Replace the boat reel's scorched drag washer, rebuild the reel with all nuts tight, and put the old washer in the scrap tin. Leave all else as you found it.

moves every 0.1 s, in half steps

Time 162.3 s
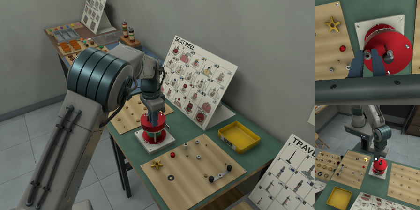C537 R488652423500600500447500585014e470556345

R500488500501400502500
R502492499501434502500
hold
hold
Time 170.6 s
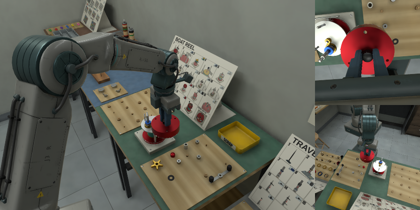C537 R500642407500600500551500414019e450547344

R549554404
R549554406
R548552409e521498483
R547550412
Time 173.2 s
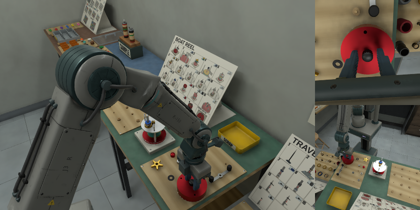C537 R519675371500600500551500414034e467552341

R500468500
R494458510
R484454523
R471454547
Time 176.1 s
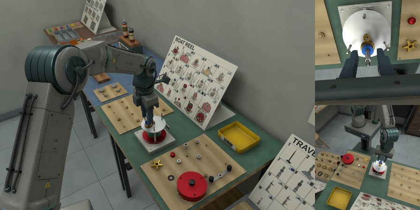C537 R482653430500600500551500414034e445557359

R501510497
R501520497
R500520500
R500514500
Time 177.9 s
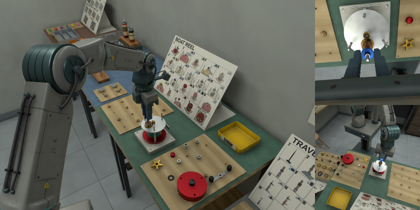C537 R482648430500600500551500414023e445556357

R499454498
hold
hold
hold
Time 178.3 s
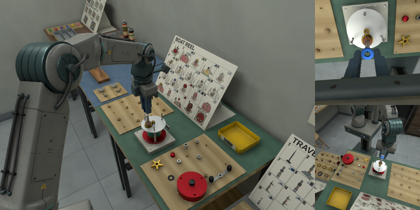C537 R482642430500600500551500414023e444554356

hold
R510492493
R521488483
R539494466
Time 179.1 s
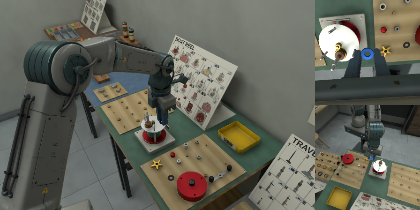C537 R498648416500600500551500414023e450552351

R572564437
R572562437
R570560438
R564554443
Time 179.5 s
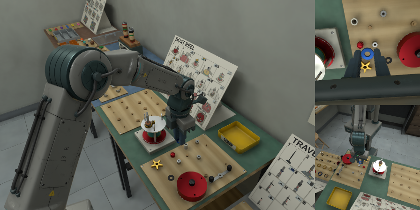C537 R513661403500600500551500414023e459555351

R555548452
R544542462
R535540470
R524536480
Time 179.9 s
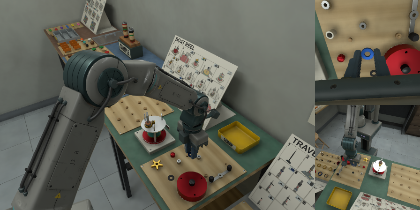C537 R521670396500600500551500414023e466558350

R514536487
R508540494
R503542496
R500538500
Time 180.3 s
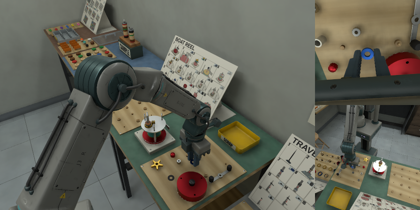C537 R523678395500600500551500414023e470562352

R498530501
R500522500
R500512500
R499506498
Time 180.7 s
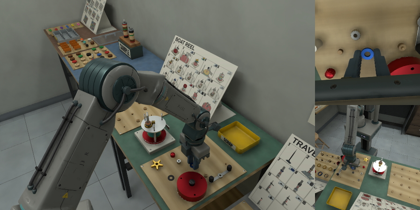C537 R523682395500600500551500414023e471564354

hold
hold
R500500500500500500514
R500500500500500500511
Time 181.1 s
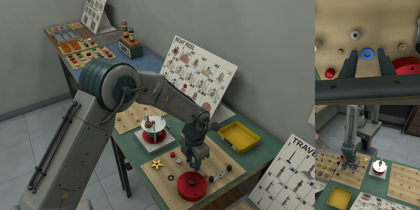C537 R523682395500600500551500414035e471564354

hold
R499496498
R499488498
R500478500
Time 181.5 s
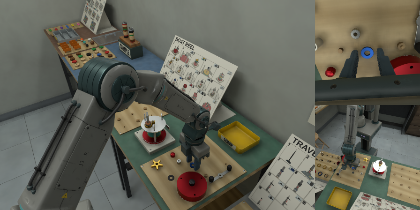C537 R523680395500600500551500414034e471564353

R500468500e487486495
R500460500e483482492
R493452508
R482448518
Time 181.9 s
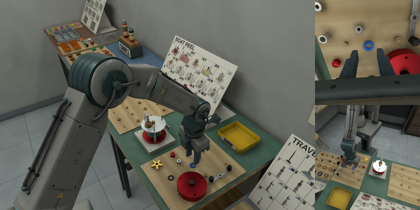C537 R522672396500600500551500414034e468560352

R463442533
R444438546
R433436556
R431434559
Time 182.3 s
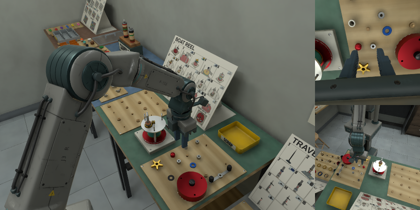C537 R510659405500600500551500414034e459555351

R429434560
R428434563
R428436563
R429440560
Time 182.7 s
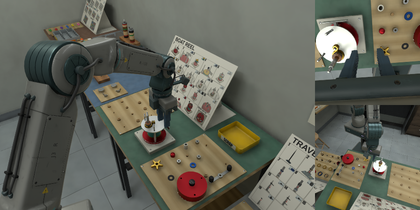C537 R496645418500600500551500414034e450552351

R435452555
R443468547
R456484538
R465496530
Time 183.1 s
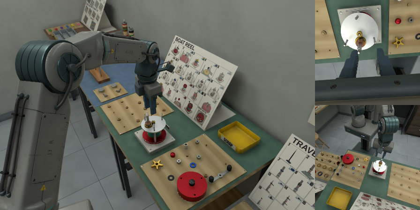C537 R485640427500600500551500414034e445553353

R476510520
R484524514
R492552506
R496572502
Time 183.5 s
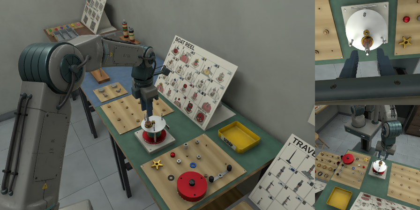C537 R482647430500600500551500414034e445555356

R500570500
R502554499e499518521
R502534499
R499522498
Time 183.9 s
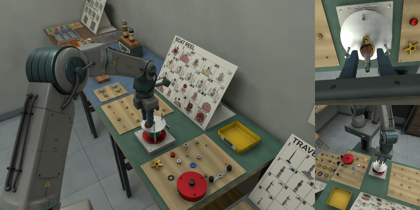C537 R482657430500600500551500414034e445559360

hold
hold
hold
hold
R500500500500500500480
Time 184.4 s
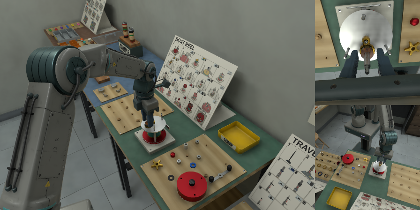C537 R482658430500600500551500414034e445559360

hold
hold
hold
R500498500
R500490500
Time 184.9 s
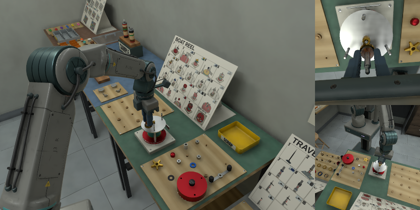C537 R482658430500600500551500414023e445559361

R500480500
R500468500
R500456500
R500440500
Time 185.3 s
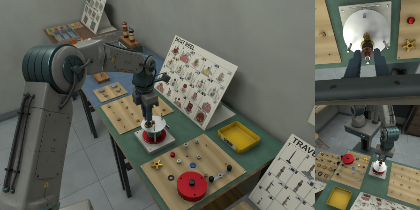C537 R482650430500600500551500414023e444557359

R500432500
R501454497
R502482499
hold
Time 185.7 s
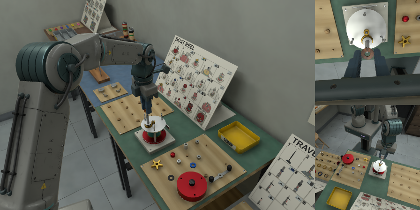C537 R482642430500600500551500414023e444554356

R500500500
R501500497
R511494499
R526488499503498496500
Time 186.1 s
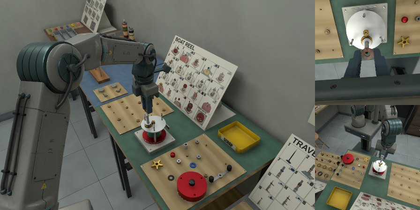C537 R483642430500600500551500414023e444554356

R550492498505496491500
R572500497507496488500
R594518498509494487500
R605530497510494484500
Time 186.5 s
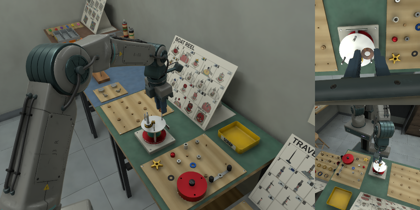C537 R499643429508599506555500416023e448555356

R608538495512494483500
R608540495512494483500
R609540497512492483500
R609540497512492483500
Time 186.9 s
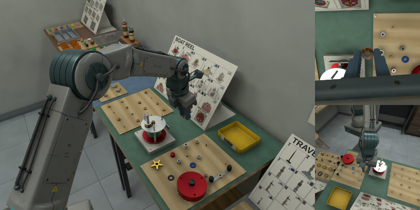C537 R521651429519597514559500419023e457560357

R607540498514492482500
R608540495514494482500
R609540497514494482500
R609540497513494485500
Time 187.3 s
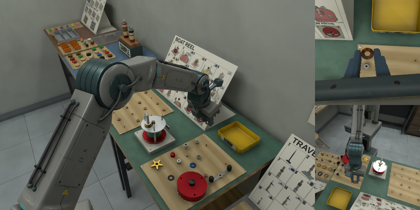C537 R543660428530593524563500422023e468566358

R609540497508492489500
R607538496505492496500
R601536499504494498500
R591534497502494499500
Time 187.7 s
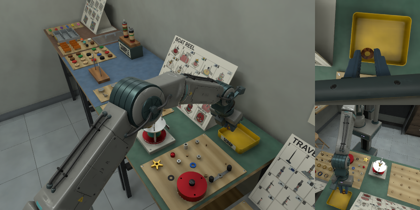C537 R565667427531591528566500425023e483579357

R570526498
R548518499
R522508500502498499500
hold
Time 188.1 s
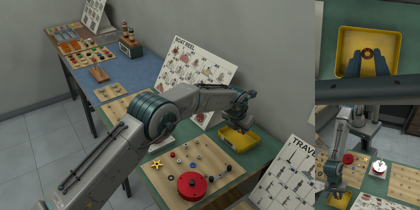C537 R573671427531591529568500426023e491589357

R500498500
hold
R500500500
R494506496
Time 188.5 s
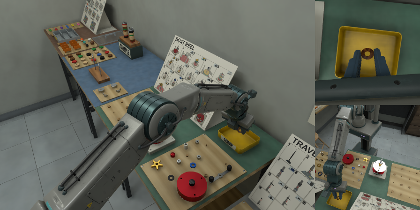C537 R573671427531591529568500426023e491589357

R488512494498500501500
R489526496497500504500
R496540497495500504500
R500544500494500507500
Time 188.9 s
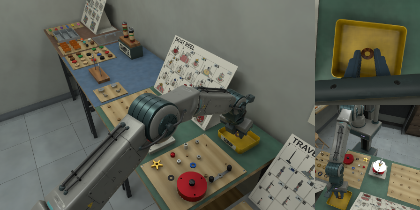C537 R572677426529592527568500426023e491590357

R500534500494500505500
R500522500495500504500
R500514500495500504500
R500506500
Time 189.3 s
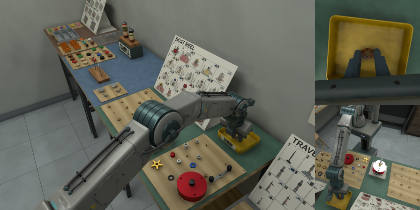C537 R572681426525594523568500426023e493597359

hold
hold
R500500500500500500514
R500500500500500500510
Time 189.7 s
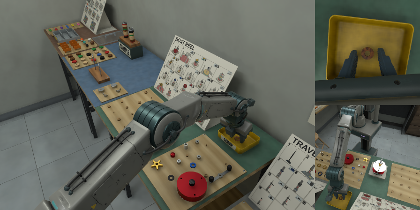C537 R572681426525594523568500426036e493597359

hold
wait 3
R500496500
R500488500
R500478500
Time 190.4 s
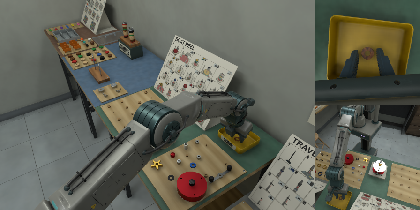C537 R572680426525594523568500426033e493597359

R500468500
R499462498
R490462494500502500500
R477466484500506500500
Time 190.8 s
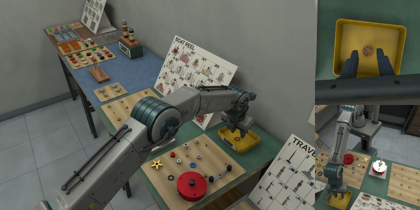C537 R571674426526594523567500426033e492592358

R456474472500510500500e459430497
R436482459499516503500
R420488447497520504500
R409492439494524507500
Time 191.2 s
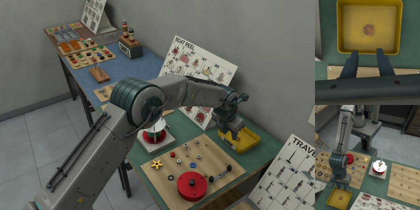C537 R559669419527594520559500420033e482576356

R402494438492524511500
R400494439490524516500
R402492438490524516500
R403492435491524518500
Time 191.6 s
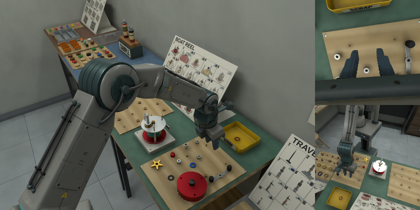C537 R539668406521597511545500411033e469563354

R401494436492524517500
R402494438492524517500
R406494443492522517500
R415494447494520516500
